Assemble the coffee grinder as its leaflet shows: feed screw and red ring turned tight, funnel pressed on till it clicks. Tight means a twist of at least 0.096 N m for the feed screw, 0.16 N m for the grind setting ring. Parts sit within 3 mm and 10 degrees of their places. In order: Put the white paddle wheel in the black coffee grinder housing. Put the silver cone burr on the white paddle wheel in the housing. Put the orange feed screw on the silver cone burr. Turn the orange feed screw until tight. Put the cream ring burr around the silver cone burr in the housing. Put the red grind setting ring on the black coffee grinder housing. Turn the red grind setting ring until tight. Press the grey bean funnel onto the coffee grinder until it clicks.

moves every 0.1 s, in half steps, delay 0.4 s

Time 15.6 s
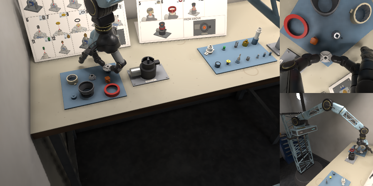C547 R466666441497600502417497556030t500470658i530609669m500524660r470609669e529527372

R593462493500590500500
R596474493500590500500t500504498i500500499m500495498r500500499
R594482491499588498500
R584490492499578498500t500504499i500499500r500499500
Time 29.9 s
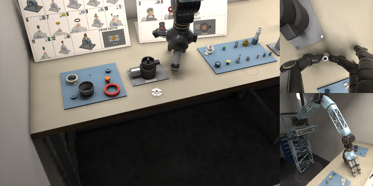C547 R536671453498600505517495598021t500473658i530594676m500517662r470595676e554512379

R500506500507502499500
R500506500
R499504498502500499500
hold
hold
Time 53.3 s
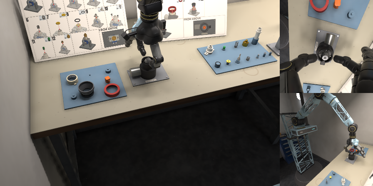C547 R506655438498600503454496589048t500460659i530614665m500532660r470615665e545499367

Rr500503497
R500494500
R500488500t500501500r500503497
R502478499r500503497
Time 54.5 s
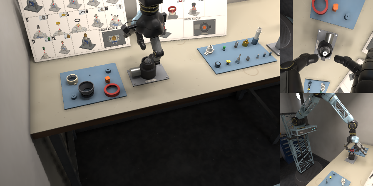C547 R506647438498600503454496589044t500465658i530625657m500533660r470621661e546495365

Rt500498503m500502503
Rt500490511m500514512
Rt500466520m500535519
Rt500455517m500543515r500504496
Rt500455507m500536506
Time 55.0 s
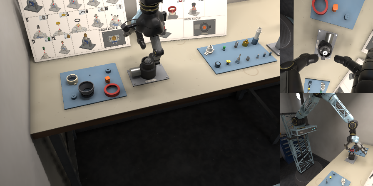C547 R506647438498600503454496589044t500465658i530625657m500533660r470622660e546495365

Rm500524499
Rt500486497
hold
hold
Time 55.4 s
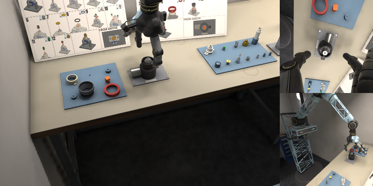C547 R506647438498600503454496589121t500428679i530625657m500573680r470622659e546495365

R490500498500492500500t500502499m500496500r500503498
R478502492500482500500t500506500m500493500
R464504488499472498500t500509500m500490500
R454506486499466498500t500510499m500490499
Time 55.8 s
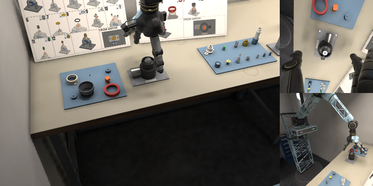C547 R506647438498600503454496589152t500408677i530625657m500590678r470622659e546495365

R445508484499458498500t500509499m500490499
R441510482500454500500t500508499m500490499
R438512479500452500500t500507500m500490500
R436510480499452498500t500507500m500490500
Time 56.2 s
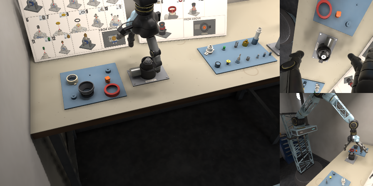C547 R500647436499600502441497581142t500416677i530625657m500581679r470624657e545496365

R439512480499452498500t500507500m500489501
R439514480499454498500t500508499m500489500
R441516482500454500500t500508499m500488500
R441518482500454500500t500508500m500489500
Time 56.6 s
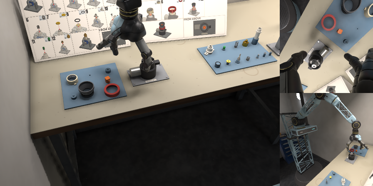C547 R488649432499600501417498556119t500425676i530625657m500568678r470625657e542499366

R447522484500458500500t500508500m500489500
R460524487500464500500t500509500m500489500
R475520492500474500500t500510500m500495500
R489518496500484500500t500510500m500495500
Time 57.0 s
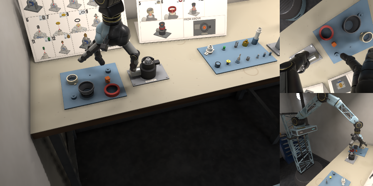C547 R475653428499600500403499525096t500434676i530625657m500554678r470625657e538505367

R496510498500492500500t500509500m500496500
Rt500510500
Rt500510500
Rt500502500i500499501m500495499r500499501
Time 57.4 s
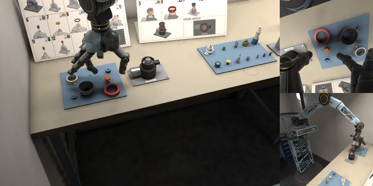C547 R468657426500600500400500501077t500444676i530625657m500544678r470625657e534512368

Rt500501500i500499500m500499500r500501500
R500502500500502500500t500502500m500499500
R501512502500508500500t500507500i500501499m500496501
R501526502500512500500t500510500m500492500r500499501
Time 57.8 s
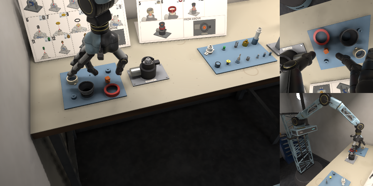C547 R467658426500600500400500499062t500455676i530625657m500540678r470625657e534513369

R501534502501512502500t500512500m500490500
R502534499501510502500t500512500m500489500
R502524499t500512500m500489500
R500516500t500512500m500488500
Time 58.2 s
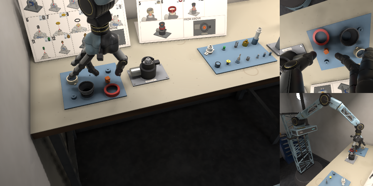C547 R467660426500600500400500502056t500458676i530621661m500537678r470624657e533513369

Rt500512500m500488500
Rt500512500m500495500
Rt500506500m500495500
Rt500503498i500501499m500492497r500499500
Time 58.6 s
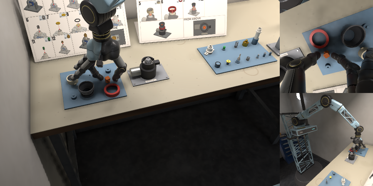C547 R468666426500600500400500508029t500471676i530623659m500524678r470624657e532517370

Rt500505496i500498502m500484493r500496503
Rt500509495i500494505m500479490r500493506
R500498500t500511496i500491507m500482492r500492506
R500488500i500491507r500492506
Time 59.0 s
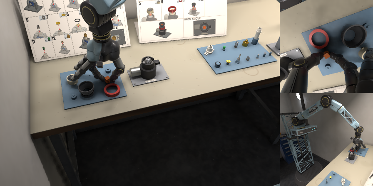C547 R467666426500600500400500508016t500480677i530623659m500519679r470624657e532518370

R501474502500498500500i500494504r500492506
R504456502500486500500t500511496i500497502r500492505
R510442502500468500500r500492505
R526436507500442500500i500496502r500492505
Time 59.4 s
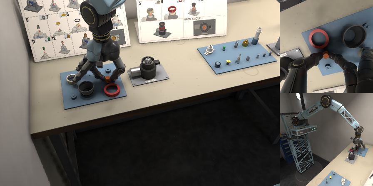C547 R467666426500600500400500508014t500479675i530613667m500516677r470616664e532518370

R546438511500422500500i500497502r500492505
R561450517499412498500i500496502r500492505
R569460520499412498500i500496502r500494503
R572470521499412498500
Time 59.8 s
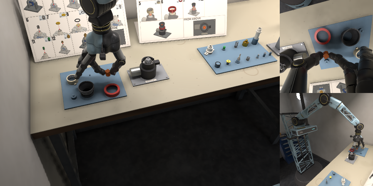C547 R469657426499600501400500491014t500479676i530609670m500516678r470607670e535512369

R575474521500412500500i500496502
R578482521499412498500i500496502r500498501
R576488522499414498500
R569494520499420498500
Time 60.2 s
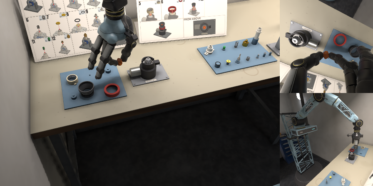C547 R481647430500600501425500434014t500479676i530603673m500516678r470598675e550504373

R562498518500430500500i500497501r500498500
R549504511500446500500
R533508509500462500500
R517508504499478498500i500498501
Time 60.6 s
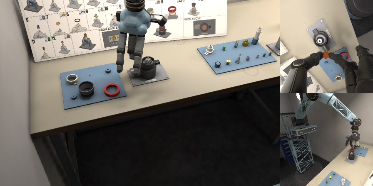C547 R497643435500600500480500402014t500479676i530599675m500516678r470596676e568502378

hold
hold
hold
R500500500
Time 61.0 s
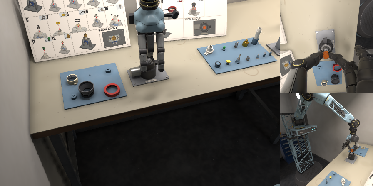C547 R506644437499600500516500401014t500479676i530596676m500516678r470594676e579503381

R500504500
R500510500
R500510500
R500506500
R499504498
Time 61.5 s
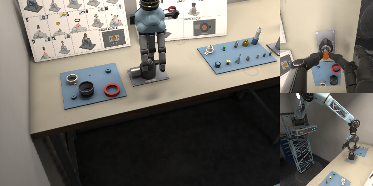C547 R507644437500600500518500402014t500479676i530595676m500516678r470594676e580503382

R499504498
R500504500
R500504500
R500498500
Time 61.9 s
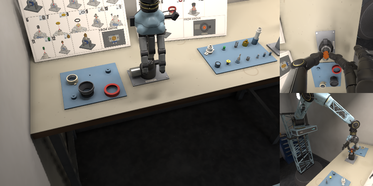C547 R507646437500600500517500402014t500479676i530595676m500516678r470594676e580504382

hold
hold
hold
hold
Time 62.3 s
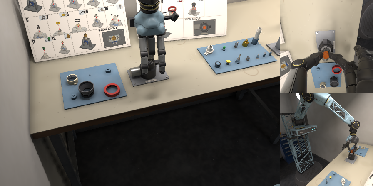C547 R506646437500600500517500402014t500479676i530595676m500516677r470594676e579505383

hold
R500498500500516500500
R499498498500536500500
R499498498501562502500
R499498498501584502500
R497498500500596500500
R497500500500600500500
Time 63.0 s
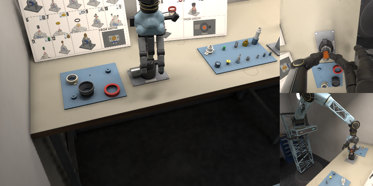C547 R506646437500600500510500400014t500479676i530595676m500516677r470594676e579505382

R496498498500602500500
R496498498500602500500
R497500500500600500500
R497498500500600500500
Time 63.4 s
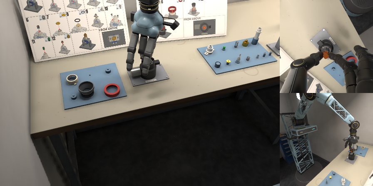C547 R506647437500600500450500413013t500479676i530595676m500516677r470594676e573501379

R497498500500602500500
R497498500500604500500
R497498500500604500500t500513495m500485494
R497500500500606500500
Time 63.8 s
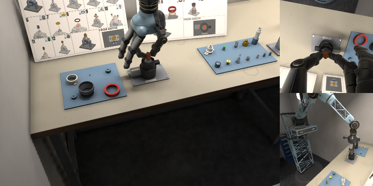C547 R506647437500600500405500470013t500478676i530595677m500515677r470594676e563498375

R497498500500606500500
R496498498500606500500
R496500498500606500500
R496498498500606500500
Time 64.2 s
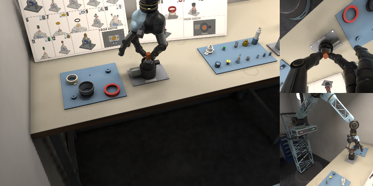C547 R506647438500600500411500545013t500478676i530595677m500515677r470594676e554496370

R496498498500604500500
R497500500500604500500
R497500500500604500500
R497498500500604500500
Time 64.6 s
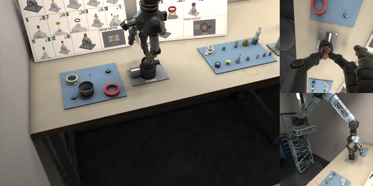C547 R507647438500600500469500595013t500478676i530595677m500515677r470594676e545496365

R496500498500602500500
R496500498500600500500
R497498500500600500500
R497500500500600500500
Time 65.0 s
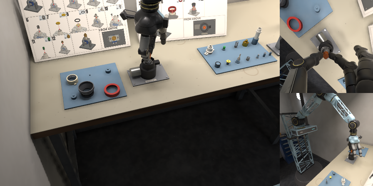C547 R507647438500600500544500590013t500479675i530595677m500515678r470594676e536497360

R499500498500600500500
R497500497500598500500
R497500497500598500500
R497500497500596500500
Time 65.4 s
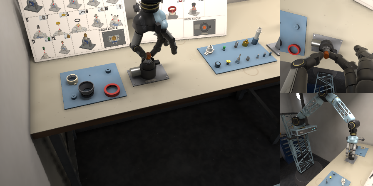C547 R507647438500600500593500537013t500480675i530595677m500517678r470594676e527499355

R497500497500594500500
R497500497500564500500
R497500497500526500500t500510496m500482493
hold
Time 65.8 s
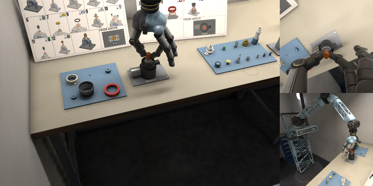C547 R507647438500600500594500465013t500480675i530595677m500517678r470594676e519502350

hold
R500500500500500500500
hold
hold
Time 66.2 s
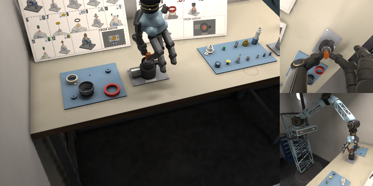C547 R507647438500600500574500433013t500480675i530595677m500517678r470594676e514505347

hold
R499500498500500500500t500507498m500487496
R497500497500502500500t500502499m500496499
R497500497498504501500t500499500m500501500
R497500497498500501500
R499500498500470500500t500499500
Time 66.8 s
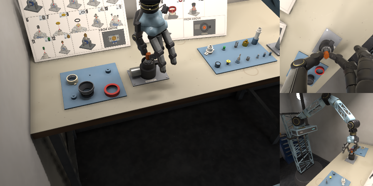C547 R507647438500600501574500432013t500480675i530595677m500517678r470594676e514506346

R502500499500436500500t500499500m500500499
R503500500500414500500t500496500i500502499m500503500r500502499
R501500502500404500500t500495500i500512493m500507499r500513494
R500500500500400500500i500517491m500507499r500520489
